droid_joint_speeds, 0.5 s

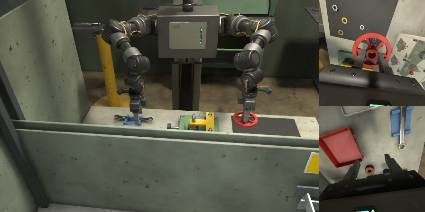R joints 109 18 -126 74 -66 26 59, 628 -240 149, 0 0 -100, -100 6 0, 72. L joints 109 17 -124 61 -74 29 39, 655 268 185, 1 0 -100, 100 -7 0, 36. Torso joints 730. Camera 1691 -21 1019, -80 -8 -60, -7 100 -4

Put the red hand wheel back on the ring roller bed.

[0.01, 0.00, 0.00, 0.01, 0.00, 0.00, 0.00, 0.34, 0.04, -0.37, 0.15, 0.28, 0.09, -0.03, 0.68, 0.77, -0.003]
